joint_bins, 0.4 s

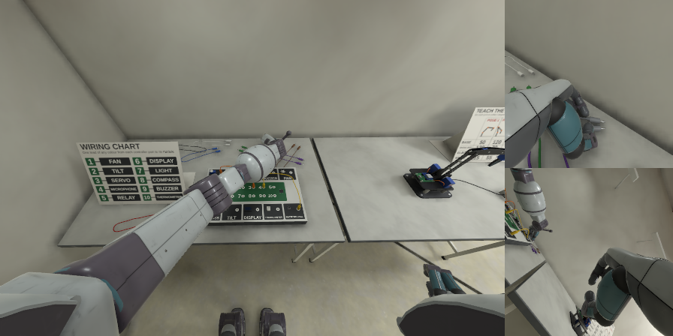R joints 36 99 -123 138 -90 -99 115, 190 -481 199, 71 -42 -56, 68 23 70, 5, tips 24 40 133, 26 77 136, 9 54 93. L joints 61 -5 -60 40 -13 -49 131, 929 -139 8, 51 -43 -74, -64 -76 0, 7, tips 25 -39 132, 26 -79 136, 9 -54 93. Torso joints 547. Base. Head 0 51. Camera 131 1 740, 63 0 -77, 0 -100 0

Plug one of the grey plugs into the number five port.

128 128 128 128 128 129 128 11 128 128 128 128 128 128 128 128 128 135 124 113 112 136 135 138 22 127 130 129 128 128 128 128 128 128 128 128 128 128 128 128
